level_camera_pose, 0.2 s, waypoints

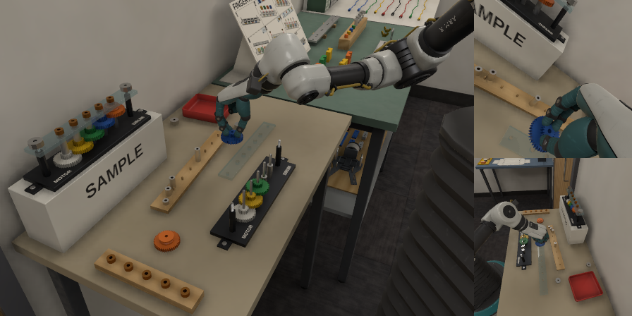R -10 494 781, -4 100 0, -88 -3 47, 10, tips 16 34 125, 25 58 125, 7 60 125, -10 43 56, -22 41 51. Base. Camera 608, 0 59 81, 100 0 0
R498624445496600500412497547010t500500500i500500500m500500500r500500500l500500500 B500500500

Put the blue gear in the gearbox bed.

R504624439496600500412496547000t501510497i499495498m500497498l501500500 B500501501
